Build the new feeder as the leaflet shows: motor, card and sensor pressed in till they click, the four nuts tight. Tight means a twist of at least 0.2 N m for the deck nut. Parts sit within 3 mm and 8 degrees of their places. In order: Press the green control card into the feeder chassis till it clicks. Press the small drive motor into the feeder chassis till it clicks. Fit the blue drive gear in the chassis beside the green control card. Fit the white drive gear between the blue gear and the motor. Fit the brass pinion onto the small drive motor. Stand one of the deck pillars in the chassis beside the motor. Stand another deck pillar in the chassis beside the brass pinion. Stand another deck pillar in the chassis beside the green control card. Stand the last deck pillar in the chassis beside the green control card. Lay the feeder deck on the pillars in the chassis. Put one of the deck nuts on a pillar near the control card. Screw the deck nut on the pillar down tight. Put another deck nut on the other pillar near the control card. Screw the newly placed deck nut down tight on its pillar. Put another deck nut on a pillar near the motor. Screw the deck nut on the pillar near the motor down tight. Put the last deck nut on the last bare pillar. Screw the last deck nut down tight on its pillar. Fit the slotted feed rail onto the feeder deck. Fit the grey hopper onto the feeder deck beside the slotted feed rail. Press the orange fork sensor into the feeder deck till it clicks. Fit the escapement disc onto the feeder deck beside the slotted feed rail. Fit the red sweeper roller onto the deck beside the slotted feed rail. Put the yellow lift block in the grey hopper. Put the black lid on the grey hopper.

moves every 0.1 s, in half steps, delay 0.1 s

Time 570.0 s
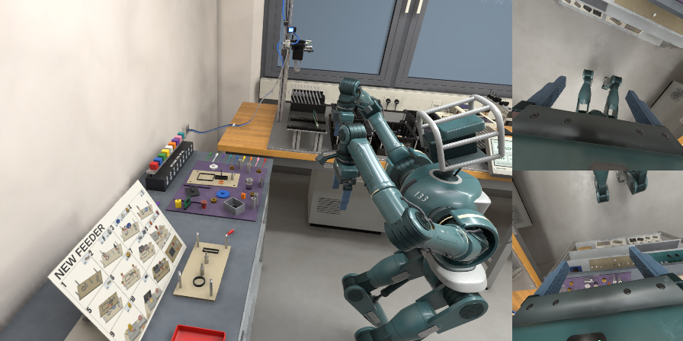C528 R592626548500600501496501400110e634606599 L578640462500600501505499600110e598619402

hold
R500496500 L500496500
R500484500e500484500 L500484500e500484500
R500468500e500468500 L500468500e500468500
R500456500e500458500 L500456500e500458500
R500448500e499454496 L500448500e501454504
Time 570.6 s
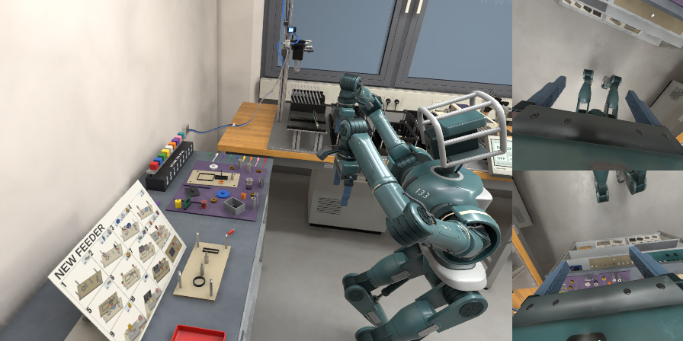C528 R593621548500600501496501400110e634603599 L578635462500600501505499600110e598615402

R500452500e500456498 L500452500e500454502
R500456500e500458500 L500456500e500458500
R500460500e500458500 L500460500e500460500
R500460500e500460500 L500460500e500460500
R500460500e500460500 L500460500e500460500
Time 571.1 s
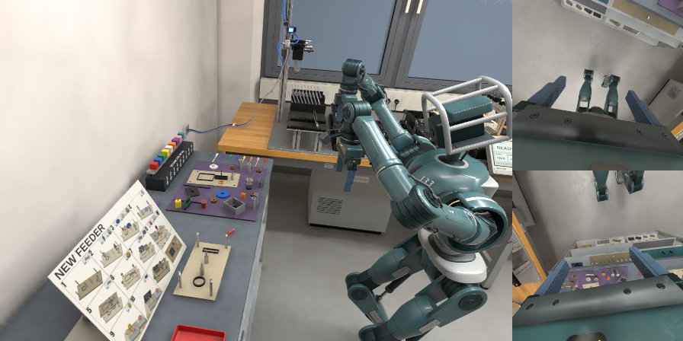C528 R592610548500600501496501400110e634591598 L578623462500600501505499600110e598603402

R500460500e500460500 L500460500e500458500
R500462500e500460500 L500462500e500460500
R500468500e501464504 L500468500e499464496
R500482500e501472506 L500482500e499474494
hold
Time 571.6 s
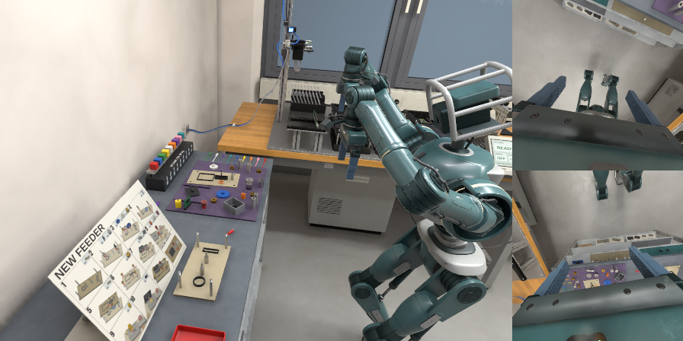C528 R593599548500600501496501400110e634580598 L578612462500600501505499600110e598592402

hold
hold
hold
hold
R500498500 B502500503
B507498510
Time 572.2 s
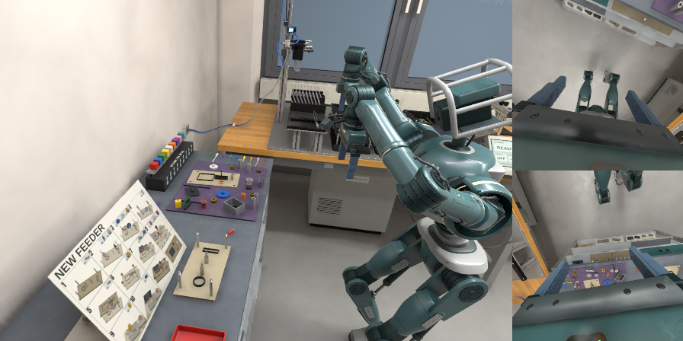C528 R593599548500600501496501400110e634579599 L578612462500600501505499600110e598591401

B514496521
B521494533
B528492545
B534491554
B540490562
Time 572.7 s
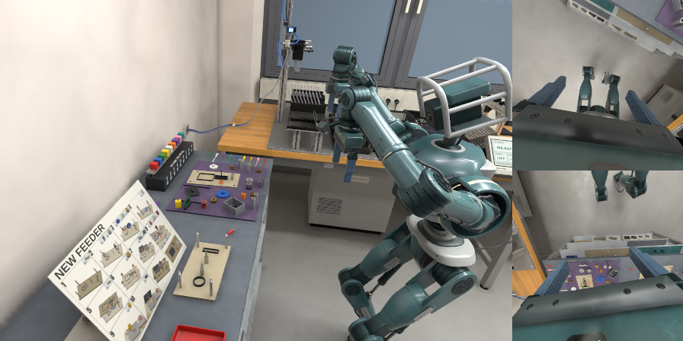C528 R579599542500600501505501400110e615579597 L572612456500600501496499600110e598591397

B545490568
B548489573
B549489576
B550489579
B550489579
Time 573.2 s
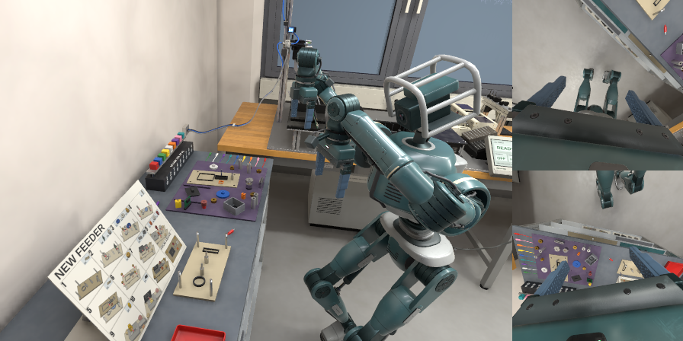C528 R543599520500600501531501405110e565579582 L559612435500600501470499595110e600591385

B549489576
B547489572
B543490567
B539490562
B534491553
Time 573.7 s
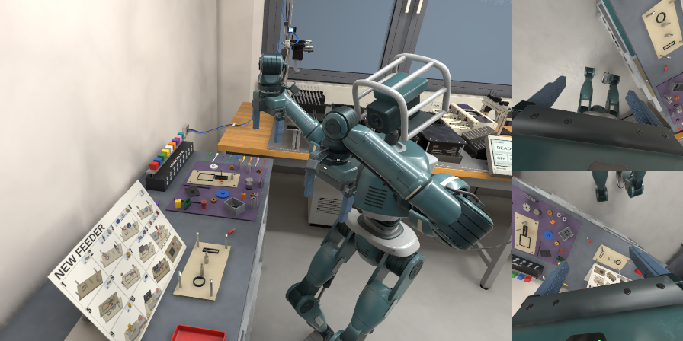C528 R513599487499600501556501417110e517579552 L552612409500600501445499583110e605591372

B528493543
B521495533
B513496522
B506498509
hold
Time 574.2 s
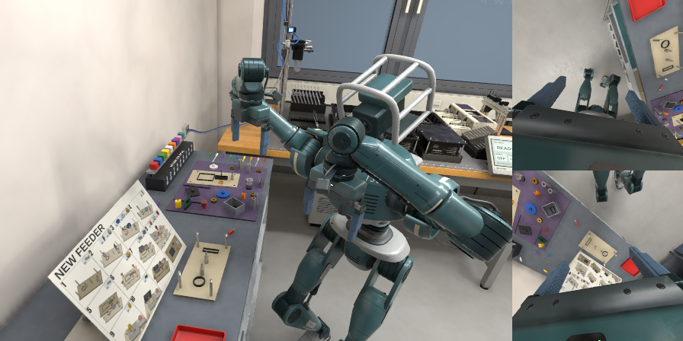C528 R501599465499600501568502426110e495579531 L552612395499600501433499574110e609591366

hold
hold
hold
hold
R488510492500504502500e504494499
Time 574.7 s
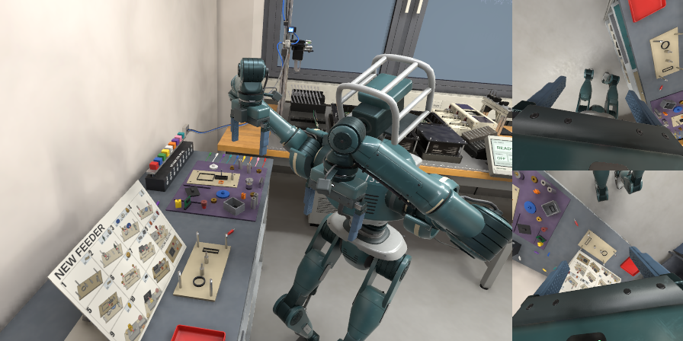C528 R501599465499600501568501427110e495579531 L552612395499600501433499574110e609591366

R472522483501510506500e508490498
R454534472500516510500e502496489
R438544463501520514500e492504479
R428552457501524516500e488506472
R426554455499526516500e488506468
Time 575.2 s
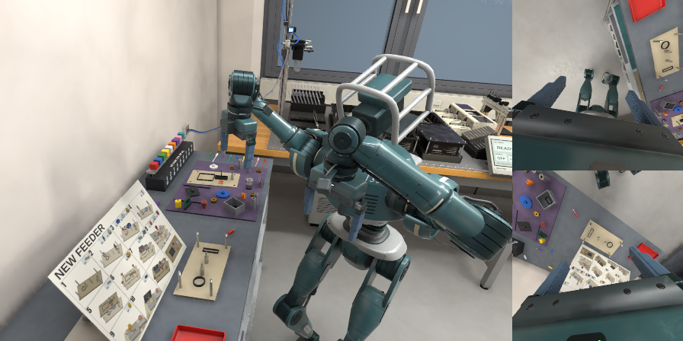C528 R490607459491600503557507418110e495578529 L552612395499600501433499574110e609591366

R426554455498526519500e490510467
R424554456498526519500e489510463
R424556454498526519500e488512460
R424556454496526519500e490512457
R424556454494526520500e489518455
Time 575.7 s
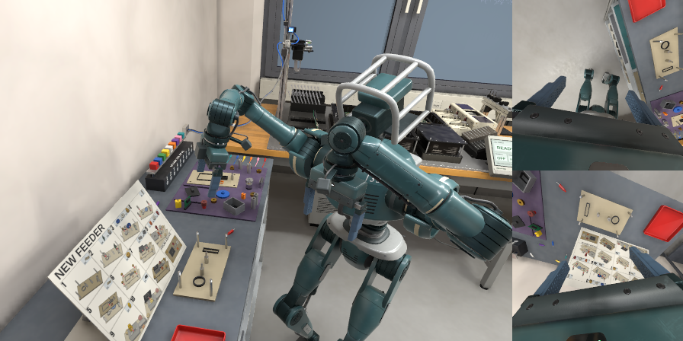C528 R470622447476597506534514407110e491580518 L552612395499600501433499574110e609591366

R426554453493524518500e487526452
R424554454493524518500
R424554454492524520500
R426554455492524520500
R426554453490524520500
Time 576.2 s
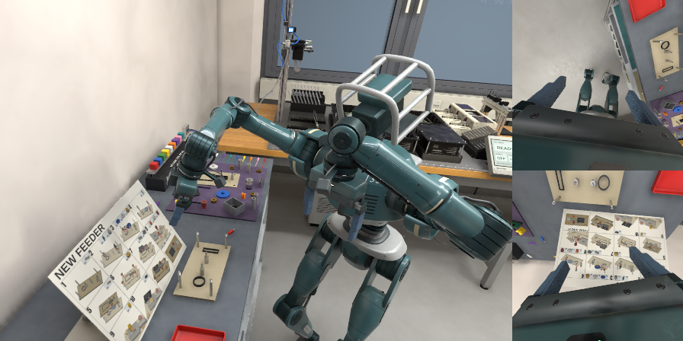C528 R452635435463593507512513402110e488587505 L552612395499600501433499574110e609591366

R426556453490524520500
R428554455489522518500
R437548459491518516500
R449538467491516514500
R463524479494510509500
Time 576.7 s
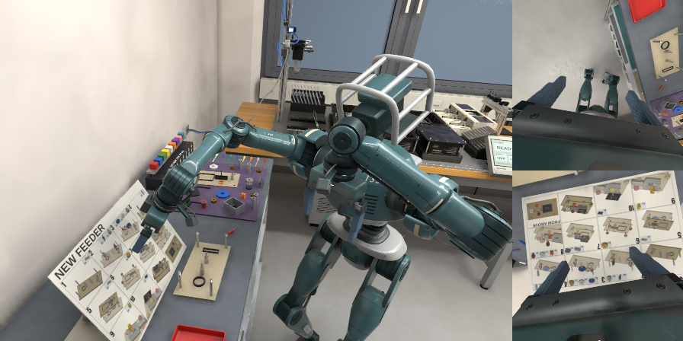C528 R432651423449586510489504401110e488597488 L551612395499600501433499574110e609591366

R475516487495506507500
R488508492
hold
hold
R506508511
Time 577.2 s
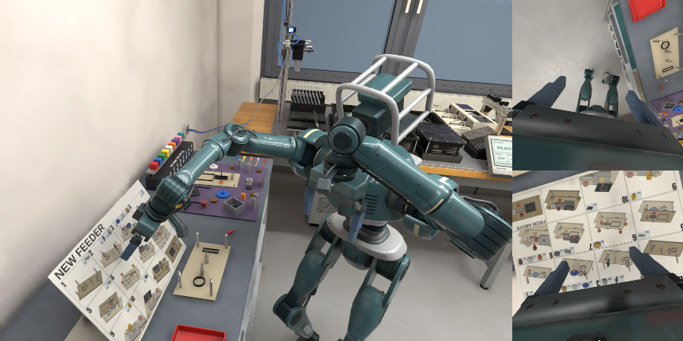C528 R427654420446584509484501401110e489601483 L552612395499600501433499574110e609591366

R513518524500500498500
R521530543499502496500
R527538556499502496500
R535546564499500494500e476504576
R535548566499500494500e478510576
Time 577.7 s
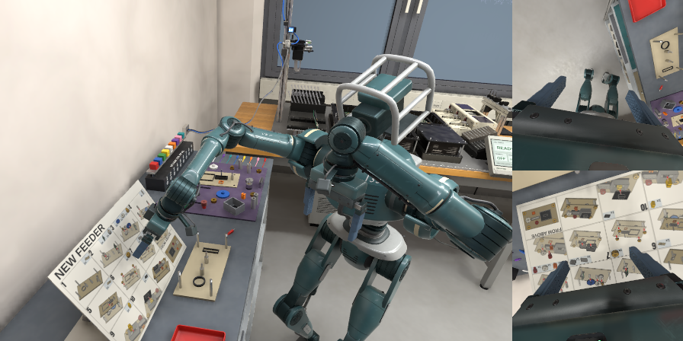C528 R432661430448585509484501401110e485600494 L552612395499600501433499574110e609591366

R536550568501500494500
R535550564501500494500
R531544557501500494500
R523534546499500494500e490526551
R517524533e492526540
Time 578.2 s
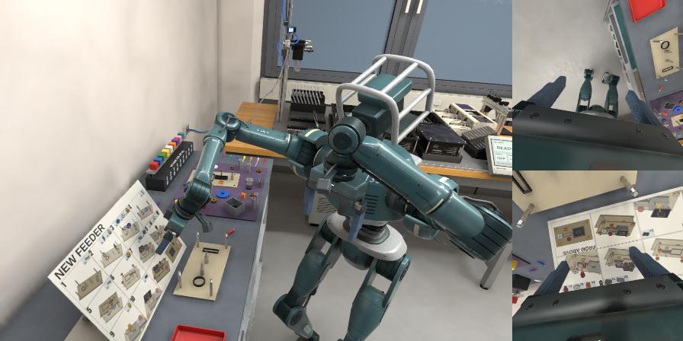C528 R441673447452587508484501401110e481602512 L552612395499600501433499574110e609591366

R510516520e496516521
R505506507
hold
hold
hold
R503500518499502496460
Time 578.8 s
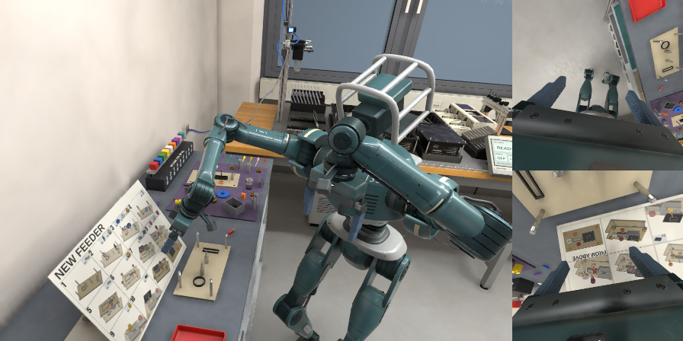C528 R443676451453588508484501401110e480606518 L552612395499600501433499574110e609591366

R509502537497506493460
R514502560493510487460
R517500578491514483460
R522500590490516482460
R522504593490516482460
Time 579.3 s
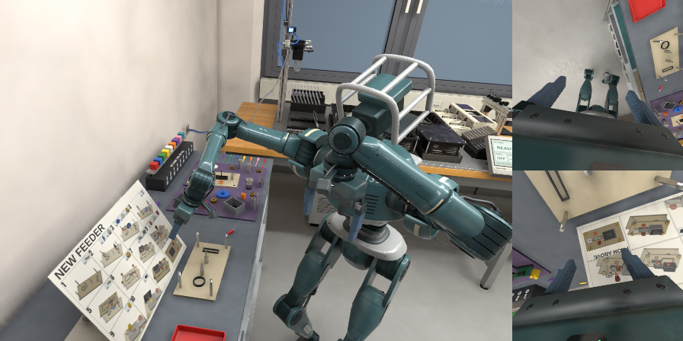C528 R447676465463593507476497403079e481608531 L552612395499600501433499574110e609591366

R520504592490522482460
R515504589490528482461
R509504580491532485500
R503506569491532487500
R497506560492534489500
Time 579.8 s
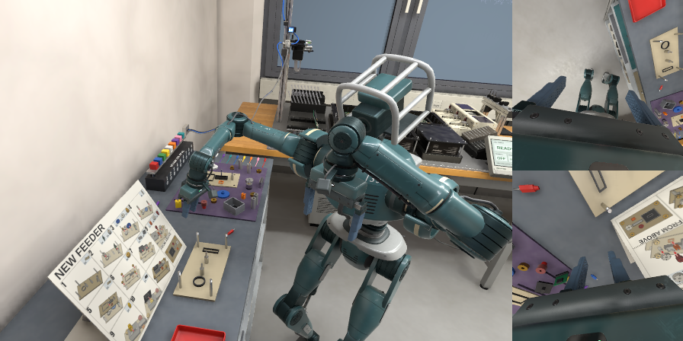C528 R451677488479598504453493412034e489616555 L552612395499600501433499574110e609591366

R495506556492536491500
R494506552495536493500
R493506548495534493500
R490506545495534493500
R490506543495536495500
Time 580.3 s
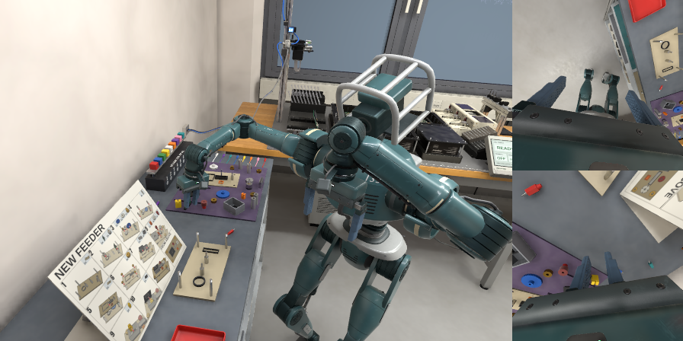C528 R450679502488599502427492432026e495622565 L552612395499600501433499574110e609591366

R490506541495536495500
R489506537497536494500
R488506535497536496500
R488506533497536496500
R488506533497536496500
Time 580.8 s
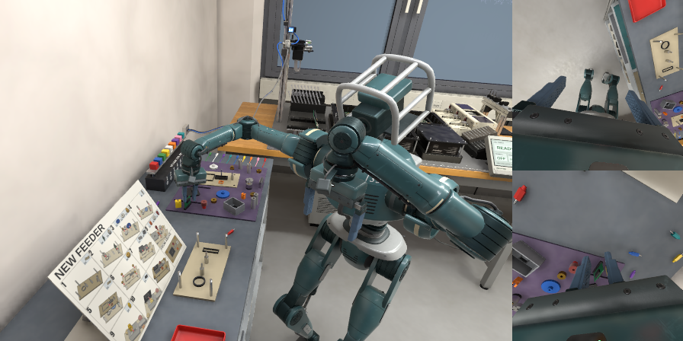C528 R446680512493600502408494461026e499625569 L552612395499600501433499574110e609591366

R486508533497536496500
R486508533497536496500
R488506533497536496500
R488506533497536496500
R488506533499536496500
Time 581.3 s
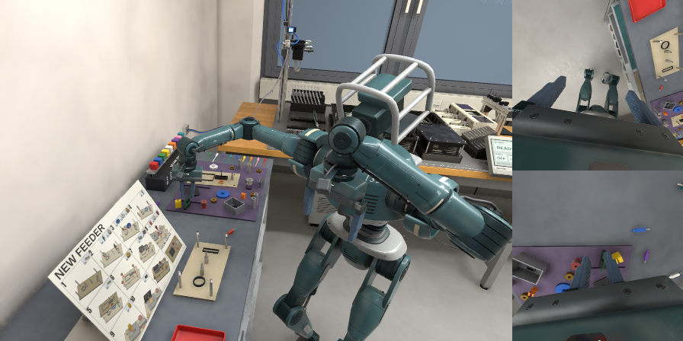C528 R443682521497600500400497494026e501626571 L552612395499600501433499574110e609591366

R488506533499534496500
R488508533499534496500
R489506529499530496500
R492504522500524498500
R494504513500518498500
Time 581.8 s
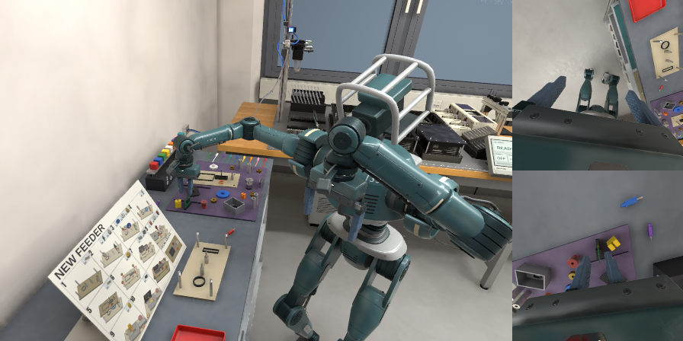C528 R439684529501600500403501525026e502627572 L552612395499600501433499574110e609591366

R496502509500512498500
R497500505
hold
hold
R502508502500500502494
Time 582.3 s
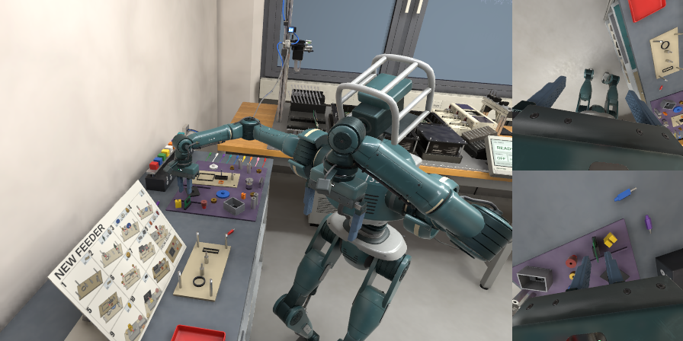C528 R439684531502600499405502532026e502627572 L552612395499600501433499574110e609591366

R504516501500502500500
R507526503500504500500
R507532505500504500500
R505538505
R502540502
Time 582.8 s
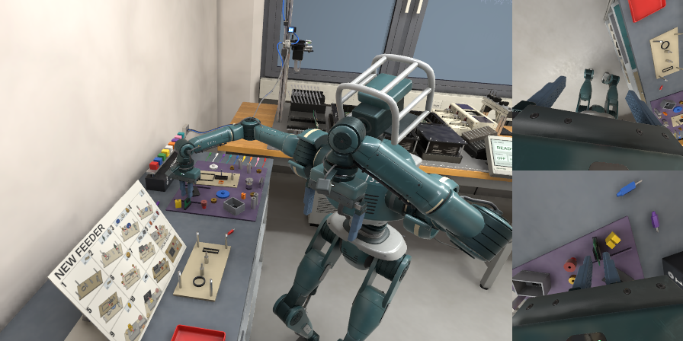C528 R440689531501600500406501534020e503627573 L552612395499600501433499574110e609591366

R500536500
R500528500
R500518500
R500512500
hold
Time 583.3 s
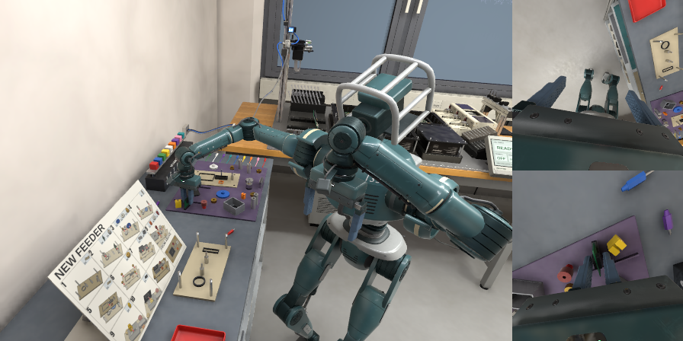C528 R440698532502600500406502534020e502627572 L552612395499600501433499574110e609591366

R500502500
R500500500500500500480
hold
hold
hold
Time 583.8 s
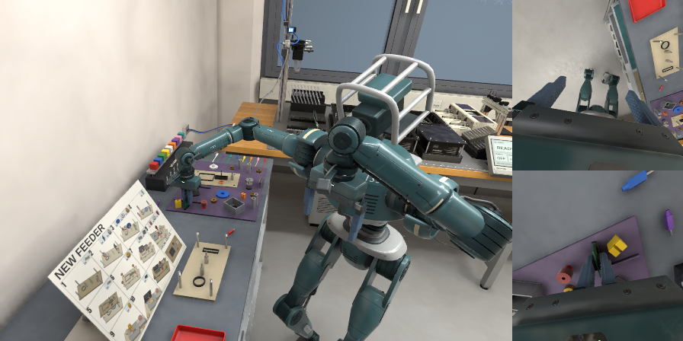C528 R440698532502600500406502534011e502627572 L552612395499600501433499574110e609591366

hold
hold
R500484500
R500464500
R498438498
R499422496500498500500
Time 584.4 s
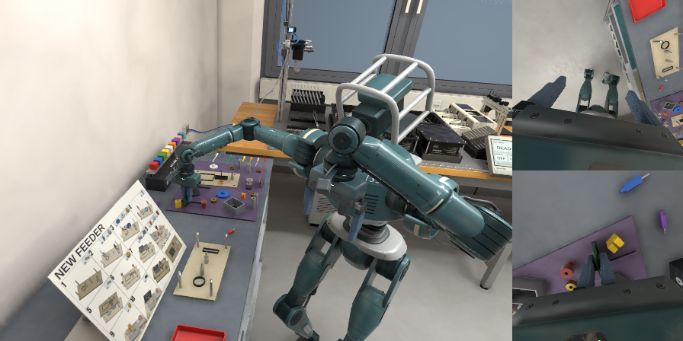C528 R440693532501600499406501534011e503627572 L552612395499600501433499574110e609591366

R511422486500488500500
R523436473500476500500
R528460464502468500500
R531482461502466498500
R533496461500464498500
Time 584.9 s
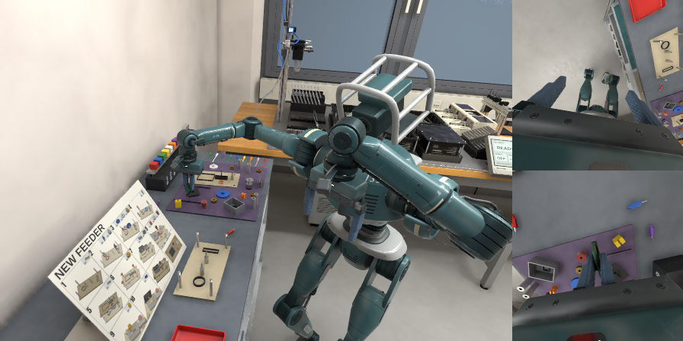C528 R445677526501600500401501516011e503627573 L552612395499600501433499574110e609591366

R531498461498464500500
R531498461498464500500
R531498459500464500500
R531500459500464500500
R531500461500464498500
